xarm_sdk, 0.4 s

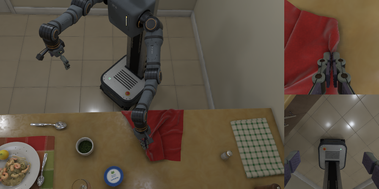R 607 27 231, 0 0 -100, 0 -100 0, 106. L 588 630 39, 16 42 -89, 95 -32 2, 2. Camera 918 759 1295, -39 -24 -89, -66 75 8
right.set_servo_cartesian([606.7, 27.3, 231.2, 179.9, 0.1, 0.0])
right.set_gripper_position(850)
left.set_servo_cartesian([588.4, 630.2, 39.2, 178.9, -26.6, 72.1])
left.set_gripper_position(14)

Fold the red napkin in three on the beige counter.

right.set_servo_cartesian([606.7, 27.2, 231.3, 179.9, 0.2, 0.0])
left.set_servo_cartesian([588.2, 638.8, 98.8, 178.5, -26.8, 72.2])
left.set_gripper_position(39)
